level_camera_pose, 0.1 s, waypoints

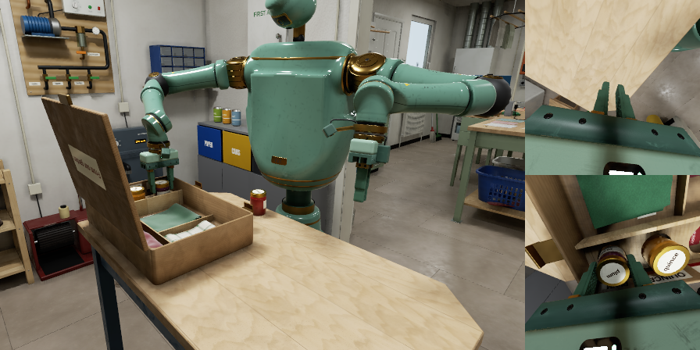R -325 369 1039, 0 100 0, -73 0 -68, 51. L 216 256 683, -8 98 -15, 49 17 86, 13. Base. Camera 438, 0 30 95, 100 -1 0
R419592510500600500427500432051 L554564421492598485549517586013 B500500500

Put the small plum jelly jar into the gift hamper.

R419594510500600500428500431043 L554564421491599486548517586013 B500500501
